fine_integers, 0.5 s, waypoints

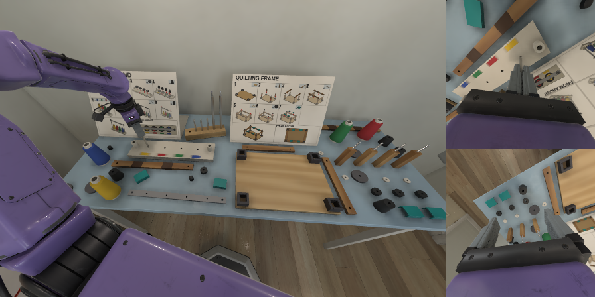R 490 -462 1061, 0 0 -100, 0 100 0, 94. L 438 493 912, 0 0 -100, 55 84 0, 6. Base. Camera 123 25 1342, 61 21 -76, 32 -95 0
49047,-46209,106140,-1,-31414,-6,9400,43801,49260,91224,-8962,-30079,-2,603,0,0,0

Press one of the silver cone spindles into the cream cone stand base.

49050,-46214,106133,0,-31414,-5,9400,43822,49289,89797,-8973,-30082,-13,9,-2,0,-3
